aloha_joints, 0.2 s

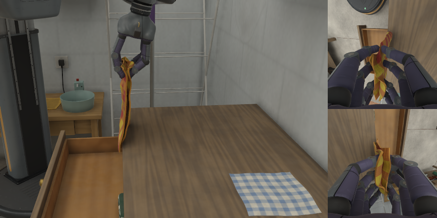R joints 84 12 -79 34 -105 104 -24, 750 -126 1022, -20 -14 -97, -69 -69 24, 1, tips 22 -8 176, 22 12 177, -22 8 177, -22 -12 176. L joints 71 15 -66 59 -101 95 84, 675 -44 1005, -14 -21 -97, 70 67 -24, 0, tips 22 3 175, 22 -16 177, -22 -12 177, -22 7 175. Torso joints 705. Camera 1467 -867 1314, -57 73 -38, 79 61 1
[1.244, 0.267, -1.149, 1.024, -1.762, 1.654, 1.464, 0.00, 0.022, 0.003, 0.175, 0.022, -0.016, 0.177, -0.022, -0.012, 0.177, -0.022, 0.007, 0.175, 1.467, 0.208, -1.371, 0.586, -1.834, 1.819, -0.419, 0.01, 0.022, -0.008, 0.176, 0.022, 0.012, 0.177, -0.022, 0.008, 0.177, -0.022, -0.012, 0.176, 0.705]

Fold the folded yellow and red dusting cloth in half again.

[1.259, 0.276, -1.159, 1.005, -1.785, 1.644, 1.446, 0.00, 0.022, -0.030, 0.153, 0.022, 0.034, 0.143, -0.022, 0.037, 0.142, -0.022, -0.038, 0.142, 1.475, 0.148, -1.363, 0.494, -1.839, 1.774, -0.448, 0.00, 0.022, 0.027, 0.153, 0.022, -0.040, 0.141, -0.022, -0.041, 0.140, -0.022, 0.036, 0.143, 0.705]
